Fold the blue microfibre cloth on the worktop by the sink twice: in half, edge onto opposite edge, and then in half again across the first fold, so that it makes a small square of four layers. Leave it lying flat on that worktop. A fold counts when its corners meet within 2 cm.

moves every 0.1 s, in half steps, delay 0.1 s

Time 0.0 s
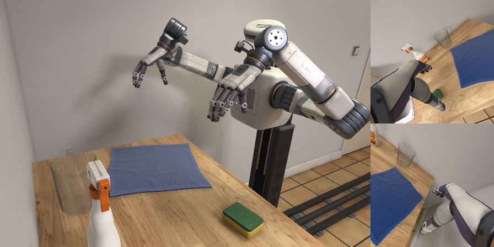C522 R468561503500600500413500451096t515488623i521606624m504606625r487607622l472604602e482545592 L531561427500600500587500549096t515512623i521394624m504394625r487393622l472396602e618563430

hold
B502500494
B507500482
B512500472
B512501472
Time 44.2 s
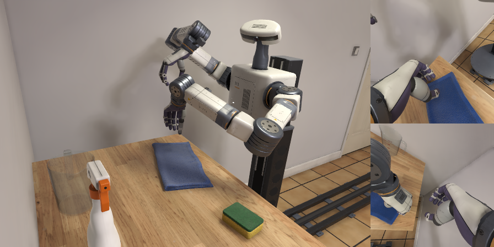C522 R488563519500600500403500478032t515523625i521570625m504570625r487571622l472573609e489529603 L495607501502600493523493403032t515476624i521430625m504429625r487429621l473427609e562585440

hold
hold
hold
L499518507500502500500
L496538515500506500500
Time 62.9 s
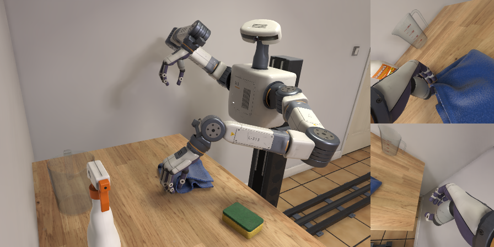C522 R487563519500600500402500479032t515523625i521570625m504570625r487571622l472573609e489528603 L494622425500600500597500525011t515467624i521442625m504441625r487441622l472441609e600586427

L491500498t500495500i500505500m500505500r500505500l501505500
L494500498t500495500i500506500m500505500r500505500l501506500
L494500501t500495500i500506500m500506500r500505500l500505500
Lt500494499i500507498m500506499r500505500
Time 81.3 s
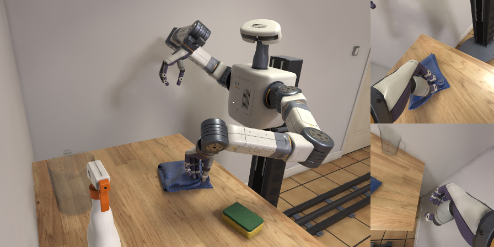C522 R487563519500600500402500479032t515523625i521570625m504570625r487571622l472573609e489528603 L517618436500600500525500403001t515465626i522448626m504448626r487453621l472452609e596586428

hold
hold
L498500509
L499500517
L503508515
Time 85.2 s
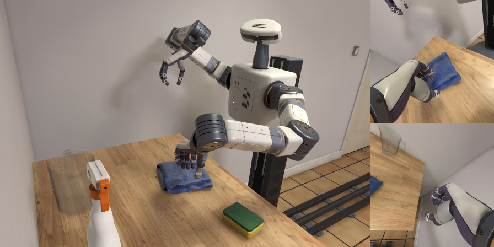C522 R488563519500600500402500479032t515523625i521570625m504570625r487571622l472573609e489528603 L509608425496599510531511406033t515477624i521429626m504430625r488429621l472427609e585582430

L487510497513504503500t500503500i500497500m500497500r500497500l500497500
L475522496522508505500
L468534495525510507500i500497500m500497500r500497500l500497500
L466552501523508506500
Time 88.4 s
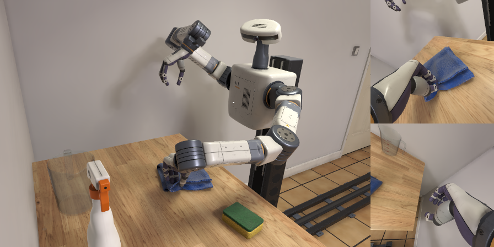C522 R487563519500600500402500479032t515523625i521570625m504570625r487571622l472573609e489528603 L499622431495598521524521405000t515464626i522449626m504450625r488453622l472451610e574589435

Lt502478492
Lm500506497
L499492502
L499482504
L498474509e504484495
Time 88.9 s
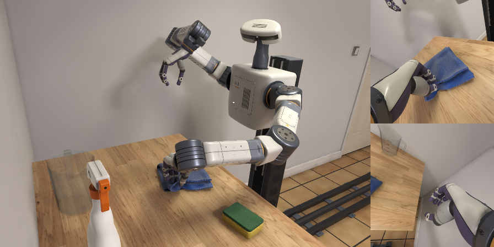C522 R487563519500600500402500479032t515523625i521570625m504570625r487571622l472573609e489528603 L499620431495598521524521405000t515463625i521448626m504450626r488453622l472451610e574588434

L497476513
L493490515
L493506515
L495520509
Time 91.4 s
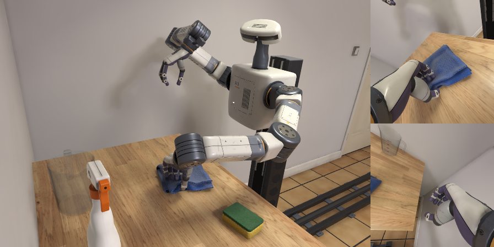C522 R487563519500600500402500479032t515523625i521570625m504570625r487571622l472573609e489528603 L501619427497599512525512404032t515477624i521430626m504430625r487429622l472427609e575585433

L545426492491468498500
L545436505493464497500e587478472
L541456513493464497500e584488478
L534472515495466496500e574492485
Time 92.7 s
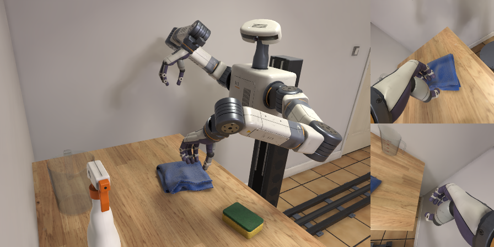C522 R488563519500600500402500479032t515523625i521570625m504570625r487571622l472573609e489528603 L514603428497600503558504419032t515477624i521430626m504430625r487429622l472427609e599581427

L501504498506520502500l500499500
L501510498507526503500t500502500i500498500m500498500r500498500l500498500
L500518500511532506500
L500528500512534504500t500502500m500498500r500498500l500498500
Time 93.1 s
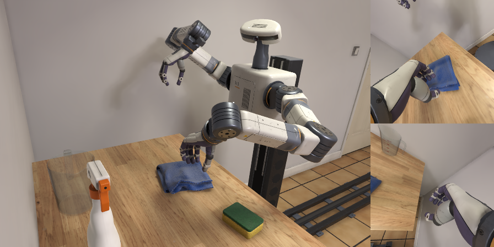C522 R487563519500600500402500479032t515523625i521570625m504570625r487571622l472573609e489528603 L514604428496600509544510411036t515478624i521428626m504428625r487428622l472425609e595582428

L502546501512534504500
L500562503510530503500
L500570503507520503500
L499564504503510503500
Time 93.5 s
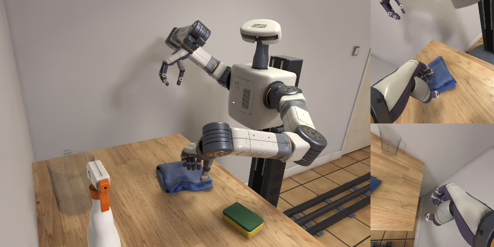C522 R487563519500600500402500479032t515523625i521570625m504570625r487571622l472573609e489528603 L514615429496599517526517405037t515480624i521427626m504427625r487426622l472424609e590587429

L502550501500504500500e504510501
L500534503e504506501
L500522500
L499520502
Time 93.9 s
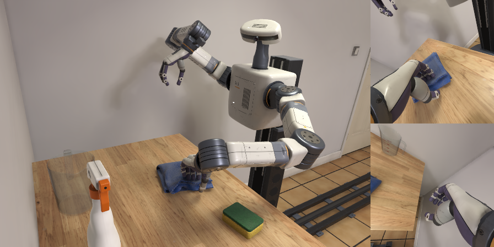C522 R488563519500600500402500479032t515523625i521570625m504570625r487571622l472573609e489528603 L514623429496598517524517404037t515480624i521427626m504427625r487426622l472424609e590589429

Li500499500
L500506500
hold
Li500499499
Lm500499500
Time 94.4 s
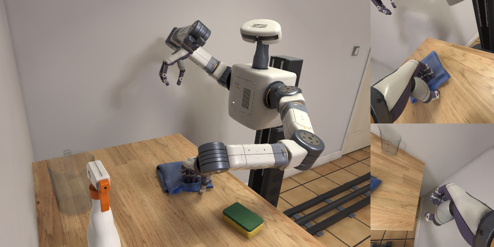C522 R488563519500600500402500479032t515523625i521570625m504570625r487571622l472573609e489528603 L514624429496598517524518404038t515480624i521427625m504427625r487426622l472424609e590590429

L499504502503500500500t500495500i500505500m500505500r500505500l500506500
L498504506509500502500i500503500
L498504509509500502500t500495500i500503500r500505500l500506500
L499504507t500496500i500504500m500505500r500506500l500505500
L498502506t500496500m500504500r500505500l500505500
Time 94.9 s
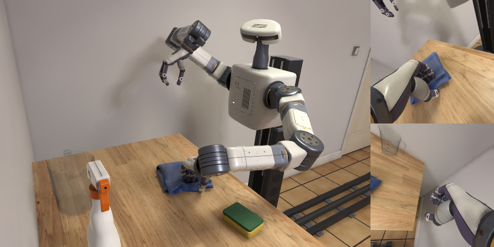C522 R488563519500600500402500479032t515523625i521570625m504570625r487571622l472573609e489528603 L514624431494598521524522405027t515474624i521432625m504433625r487433622l472431609e590591430

L498500509494500498500t500496500m500504500r500505500l501505500
L497498510487500497500t500496500i500504500m500504500r500506500l501505500
L497498510479500494500t500496500m500504500r500506500l500505500
L497498510475500493500t500496500i500503501m500504501r500506500l500505500
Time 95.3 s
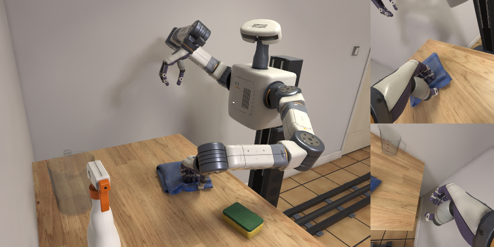C522 R488563519500600500402500479032t515523625i521570625m504570625r487571622l472573609e489528603 L513624432495599517524517404018t515470624i521437625m504438625r487438622l473437609e591590429

L497498510474500494500t500496500i500503501m500504501r500506499l500505500
L498498512477498494500t500495500i500504500m500504500r500506499l500505500
L498500512481498495500t500495500i500505500m500505500r500506500l500505500
L498502509488500496500t500495500i500505500m500505500r500505500l500505500
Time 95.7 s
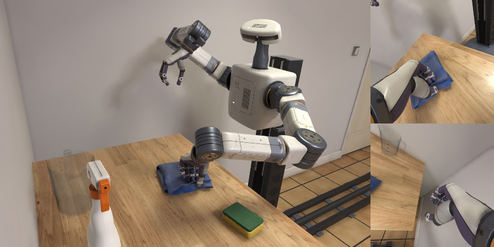C522 R488563519500600500402500479032t515523625i521570625m504570625r487571622l472573609e489528603 L513623434500600501525501403009t515466625i521441625m504442625r487445621l472443609e592588429

Lt500494500i500505500m500505500r500505500l500505500
Lt500493500i500506500m500505500r500506500l500505500
Lt500492499i500506499m500506499
Lt500496498i500507498m500506499
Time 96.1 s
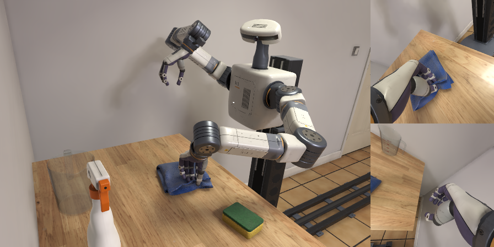C522 R488563519500600500402500479032t515523625i521570625m504570625r487571622l472573609e489528603 L513623434501600497524497403003t515464626i521446626m504447626r487451622l472450609e591587429

Lt500492498i500504499m500502499
Lt501485496i499507498m500503498
L498498499t502478493i499509496m501504497
L500490500t502475491i499511495m501506497
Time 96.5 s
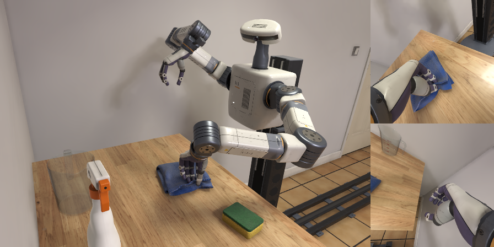C522 R488563519500600500402500479032t515523625i521570625m504570625r487571622l472573609e489528603 L513623434501600497524497403001t515464626i521447626m504448626r487453622l472451609e591587429

L497478503i499512495
L496470505
L495468506
L497472507
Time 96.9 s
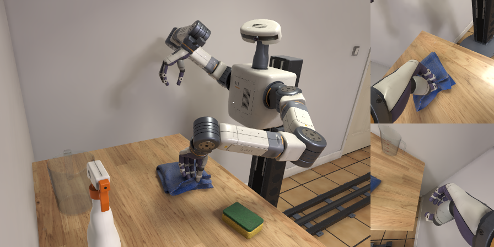C522 R487563519500600500402500479032t515523625i521570625m504570625r487571622l472573609e489528603 L512618435501600497524497403000t515462625i521446626m504448626r487453622l472451609e590586429

L498480506e498486499
hold
L500498500
hold
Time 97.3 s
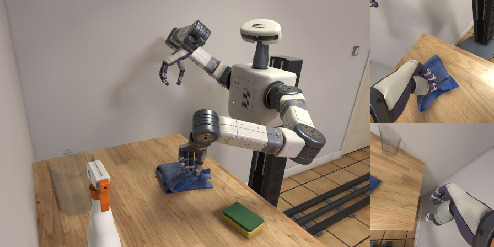C522 R487563519500600500402500479032t515523625i521570625m504570625r487571622l472573609e489528603 L512615436501600497524497403000t515462625i521446626m504448626r487453622l472451609e590584429

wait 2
L498482509502500501500
L496462517504498501500
L491440534504498501500
L486432550
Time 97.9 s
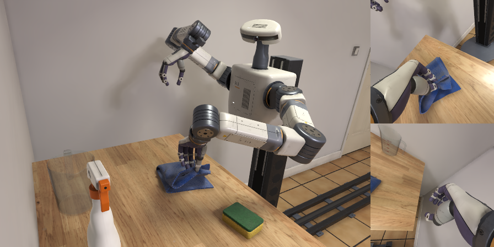C522 R487563519500600500402500479032t515523625i521570625m504570625r487571622l472573609e489528603 L511609439501600499525499403000t515462625i521446626m504448626r487453622l472451609e589583429

L480428569497500500500
L476436584496500499500
L473448594493498499500e461478510
L470462601491498498500e453476514
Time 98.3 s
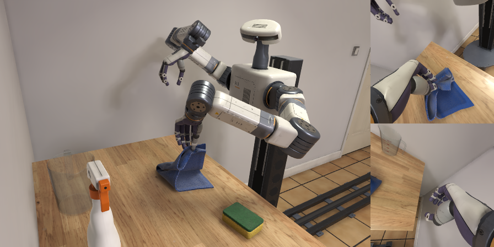C522 R487563519500600500402500479032t515523625i521570625m504570625r487571622l472573609e489528603 L507597454501600496526496403000t515462625i521446626m504448626r487453622l472451609e583579430

L470480604490498497500e455478515
L469496606490498497500e447488521
L470514604488498496500e446494523
L471530603487498497500
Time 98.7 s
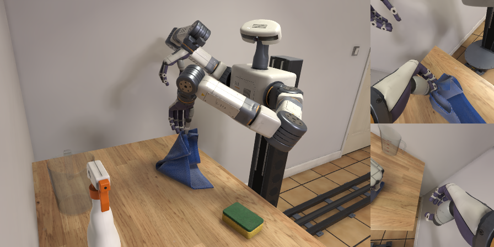C522 R487563519500600500402500479032t515523625i521570625m504570625r487571622l472573609e489528603 L501595474504599488527488404000t515461625i521446626m504448626r487453622l472451609e573576434

L474550597485498496500
L474562590484498497500
L477576579484498495500
L480582569483498496500
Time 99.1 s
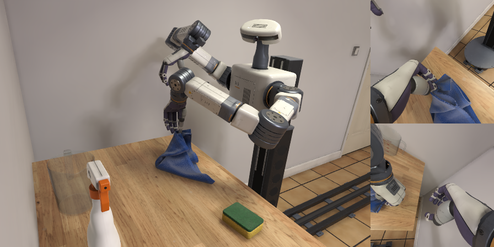C522 R487563519500600500402500479032t515523625i521570625m504570625r487571622l472573609e489528603 L495608492508597477527475407000t515461625i521446626m504448626r487453622l472451609e562578439

L485584557485500496500
L488576544487500497500
L492562532490500497500e478512518
L494544521493500499500e484506513
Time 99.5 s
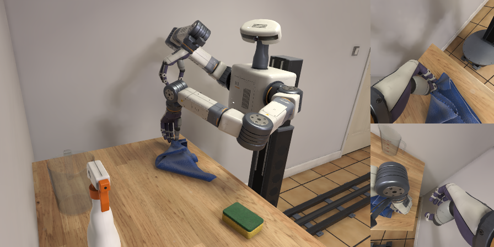C522 R487563519500600500402500479032t515523625i521570625m504570625r487571622l472573609e489528603 L493621500510594469527467409000t515461625i521447626m504448626r487453622l472451609e555582445

L497522510
hold
L500502500500500500500
hold
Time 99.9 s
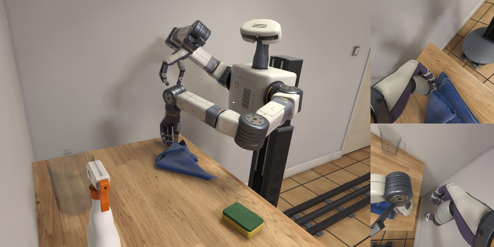C522 R488563519500600500402500479032t515523625i521570625m504570625r487571622l472573609e489528603 L492624501510594467527466410000t515461625i521447626m504448626r487453622l472451609e554583445

hold
L500502500506500502500t502479492i499512496
L499504502512500504500t502487495i500505498m500500499r500494500l499495501
L499504504517500504500t501503498i500493499m499489499r500487501l499488501
L498502506519500505500t500514499i500484500m500488499r499479500l499481501
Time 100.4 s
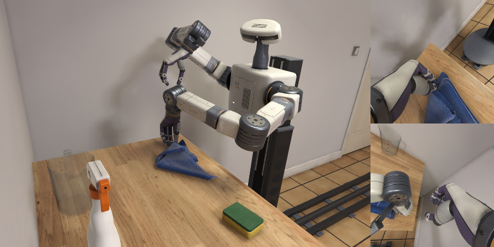C522 R488563519500600500402500479032t515523625i521570625m504570625r487571622l472573609e489528603 L492624502508596472527470408000t515462625i521446626m504447626r487450622l472448610e556585444

L498502506519500505500t500516500i500482500m500483500r500485500l501481499
L497502507521500506500t501516500i500488500m500489501r501492499l502488499
L497502510519500505500t501511499i500496499m500494500r501494500
L497500513517500504500t501508499r500496500
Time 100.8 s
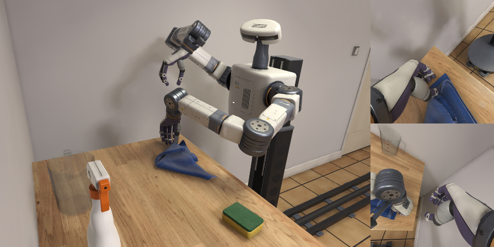C522 R487563519500600500402500479032t515523625i521570625m504570625r487571622l472573609e489528603 L492624504505599484528484405033t515477624i521429626m504430626r488433622l472428609e559589443

L498500524515500504500
L500498538513498503500t501501500
L497480549510494503500t500498500
L494456546509486502500t501495501
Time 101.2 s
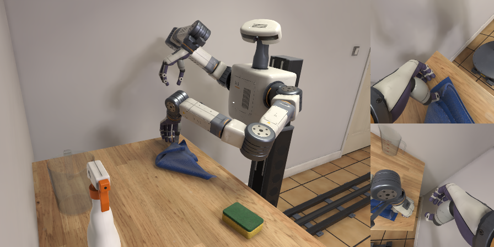C522 R488563519500600500402500479032t515523625i521570625m504570625r487571622l472573609e489528603 L491624509502600493529493405040t515484623i521429625m504429625r487429622l473428609e559591444

L494436523507476503500t500494501
L498430493505466504500t500495501
L499434463505462504500
L498440445503460503500e537466470
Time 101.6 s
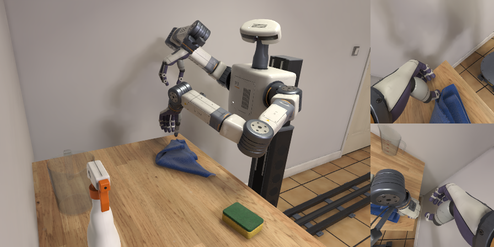C522 R487563519500600500402500479032t515523625i521570625m504570625r487571622l472573609e489528603 L490612513501600497545497411034t515478624i521429625m504429625r487429622l473428609e560586442

L498450432504460501500e542470470
L496458425502460501500e544470471
L496468425502462501500
L498474426500462500500
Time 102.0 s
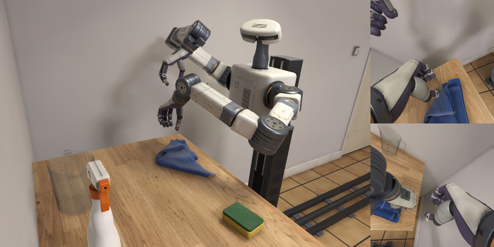C522 R487563519500600500402500479032t515523625i521570625m504570625r487571622l472573609e489528603 L490603499500600500567500426033t515477625i521429625m504429625r487429622l473428609e569580436

L498480429500462500500
L498482432500460500500
L498486432498460499500
L498486429500460497500
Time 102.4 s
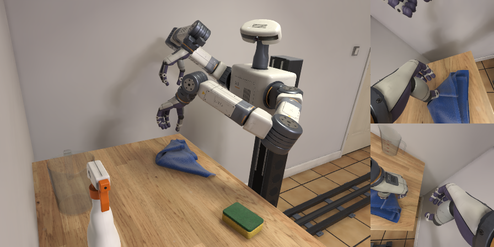C522 R487563519500600500402500479032t515523625i521570625m504570625r487571622l472573609e489528603 L490599486500600500584500446033t515477625i521429625m504429625r487429622l473428609e576578432

L498488429500462497500
L499488428500462497500
L500492426498460496500
L500494426498462496500e523486490
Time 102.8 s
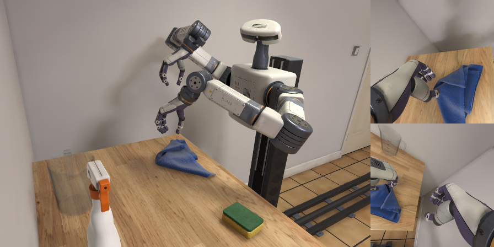C522 R487563519500600500402500479032t515523625i521570625m504570625r487571622l472573609e489528603 L490596472502600501595498470033t515477625i521429625m504429625r487429622l473428609e581576430

L500496430498464496500e523484493
L500496439497468497500
L500498452497476497500
R500500500 L500500464497484497500
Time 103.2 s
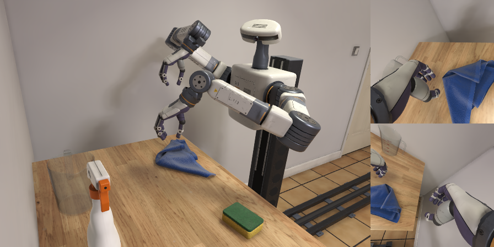C522 R487563519500600500402500479032t515523625i521570625m504570625r487571622l472573609e489528603 L490595459504600500600496493033t515477625i521429625m504429625r487429622l473428609e585574429

L499500482500492497500
hold
hold
hold
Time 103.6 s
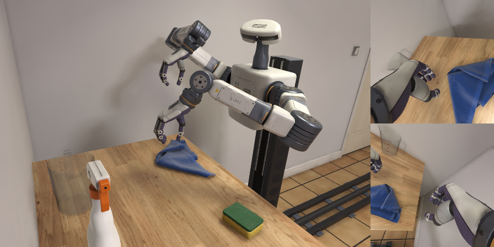C522 R487563519500600500402500479032t515523625i521570625m504570625r487571622l472573609e489528603 L490595455506600500600494498033t515477625i521429625m504429625r487429622l473428609e585574429

R504510498 L511500499499494502500
R509520495499498502500 L524500499499486504500
R518538491 L544502497499476504500
R523548488499498504500 L555506495499472504500
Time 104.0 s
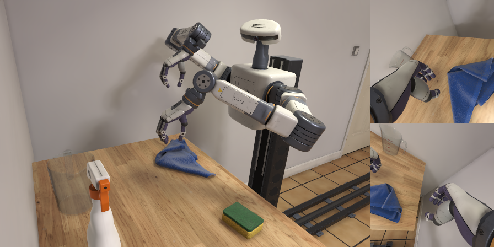C522 R490568517499600500403499478032t515523625i521570625m504570625r487571622l472573609e488529602 L496595455503600500600497509033t515477625i521429625m504429625r487429622l473428609e589574428

R527564486 L565510493498466506500
R528576484499498504500 L569514494498462506500
R528584484 L569516494498462506500
R528592484499498504500 L571520495498462506500
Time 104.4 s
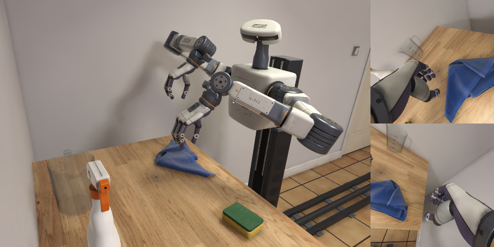C522 R494580515497600499403497477032t515523625i521570625m504570625r487571622l472573609e486533598 L507598454499600499595501530033t515477625i521429625m504429625r487429622l473428609e602575427

R527598486 L569528494498462506500
R527600486499498504500 L566534494498464506500
R523596488 L561542495499468504500
R520588488 L549542496499474504500
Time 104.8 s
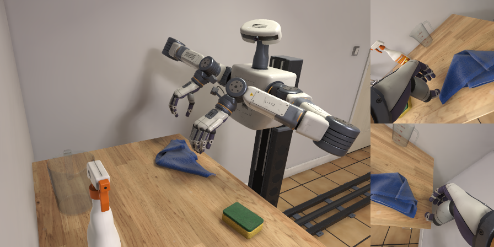C522 R499599512494600498403494476032t515523625i521570625m504570625r487571622l472573609e485540590 L520604453495600497585506552033t515477625i521429625m504429625r487429622l473428609e613576427

R515570491499500502500 L535538498499482502500
R509548495 L522528498499488502500
R504524498 L511516499500494500500
hold
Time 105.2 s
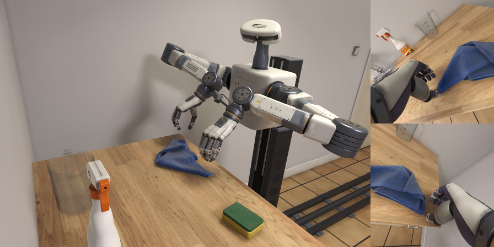C522 R501610511493600498403493476032t515523625i521570625m504570625r487571622l472573609e484545586 L525610453494600496580507560033t515477625i521429625m504429625r487429622l473428609e618577427

hold
hold
R500500500500506500500 L501498493
R500500497500514500500 L504496485
R499502494500524500500 L507494475
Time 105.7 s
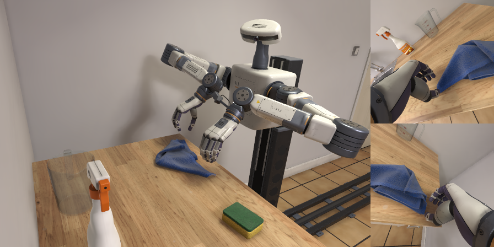C522 R502610511493600498403493478032t515523625i521570625m504570625r487571622l472573609e484545585 L525610452494600496580507560033t515477625i521429625m504429625r487429622l473428609e619577427

R498502490500530500500 L507494469
R498504490501534498500e517496463 L508494465
R498502490501538498500t500501500i500499500r500499500l500499500e524486460 L508494465
R498502490500540500500e529478461 L509494466
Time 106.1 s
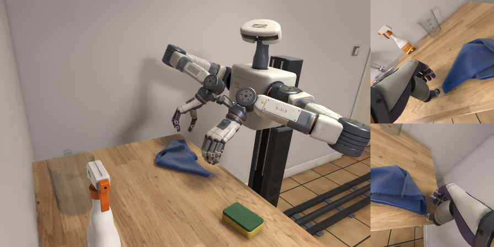C522 R501610509494600499400494498032t515523625i521570625m504570625r487571622l472573609e488544578 L527608446494600496580507560033t515477625i521429625m504429625r487429622l473428609e624576428

R499502492500540500500e526488462 L508494471
R498502490500540500500e513510467 L506494474
R498502490498540499500m500499500e504534467 L503496480
R496504489498540499500e504536470 L503498487
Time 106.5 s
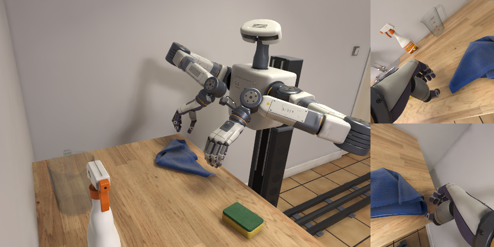C522 R501611508494600501403494525031t515524625i521569625m504570625r487570622l472572609e491546571 L528607440494600496580507560033t515477625i521429625m504429625r487429622l473428609e628576429

R496506492501538498500 L501500493
R498504490501538498500 L501500496
R499502492500540500500t500502499m500501500r500499500
R498500490498540499500t500501500i500499500m500500501
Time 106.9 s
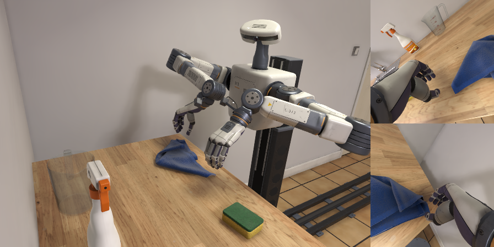C522 R500611506496600502413495549030t515524625i521569625m504569625r487570622l472572609e493550565 L528607439494600496580507560033t515477625i521429625m504429625r487429622l473428609e629576429

R496502492498540499500e514506476
R498502490498538499500m500499500e518500474
R498502490500538500500t500501500l500499500e523492475
R498500490500540500500t500501500e524490476
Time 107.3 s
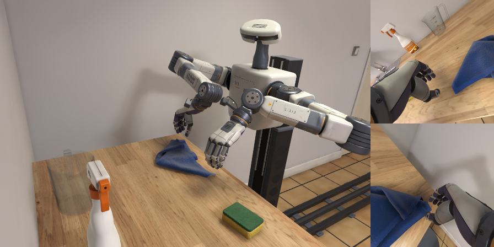C522 R500612504497600502429496571029t515525624i521569625m504569625r487569622l472572609e497550561 L528607439494600496580507560033t515477625i521429625m504429625r487429622l473428609e629576429

R498502490500540500500t500500499e523492478
R498508490500538500500t500499500e520500478
R499516492501532498500t500499500e518506478
R499532494503520500500
